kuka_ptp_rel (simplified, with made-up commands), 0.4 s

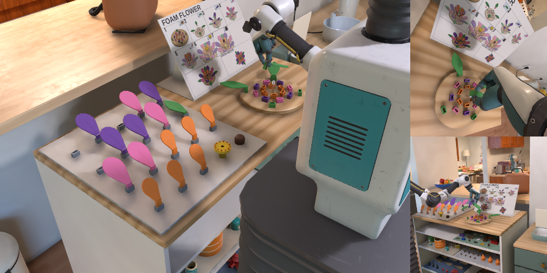R joints 28 37 84 18 -89 14, 496 -528 154, -21 -9 -97, 90 -41 -16, 5, tips 16 32 124, 16 59 125, 7 45 62, -10 43 56, -22 42 51. Torso joints 397. Base. Camera -157 564 774, 52 -62 -59, -77 -64 -2

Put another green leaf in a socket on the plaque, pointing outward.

PTP_REL {A1 -2.82, A2 3.07, A3 -0.26, A4 -5.97, A5 -4.00, A6 9.62}
GRIP(0.0)
SET_thumb({thumb_x 0.2, thumb_y 0.8, thumb_z -0.3})
